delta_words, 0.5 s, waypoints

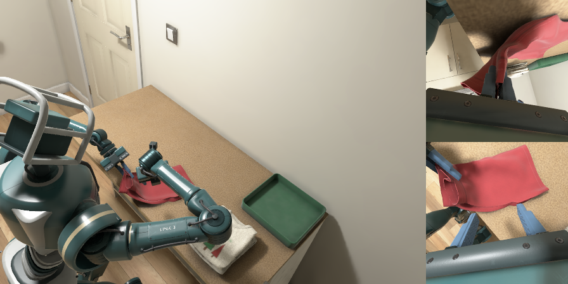R -137 927 783, -2 91 42, 95 -11 29, 70. L -257 1023 869, 66 59 -47, 74 -40 55, 7. Base. Camera 1097, 6 67 74, 100 -9 0

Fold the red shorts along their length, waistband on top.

R left 65 up 7 away 1 tipaway 6 ccw 16 tipright 4 open 15 L right 19 up 24 away 13 tipnear 5 cw 1 tipleft 7 close 1 B500500500
